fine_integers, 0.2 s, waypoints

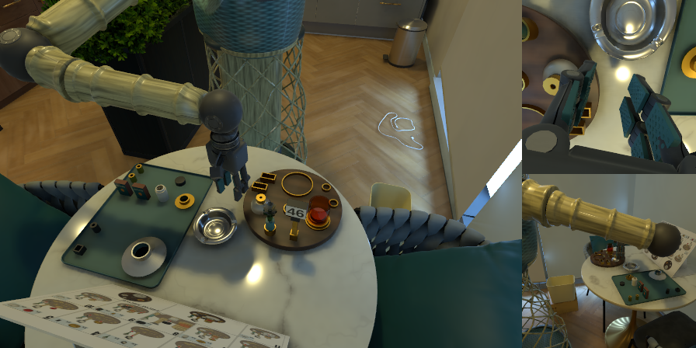R 650 -202 850, -1 1 -100, -69 -73 0, 41. Camera 1170 -229 1431, -68 13 -72, 22 98 -3
64993,-20225,84953,-29156,11639,172,4098

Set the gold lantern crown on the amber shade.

63154,-24604,83343,-29639,10326,170,4098
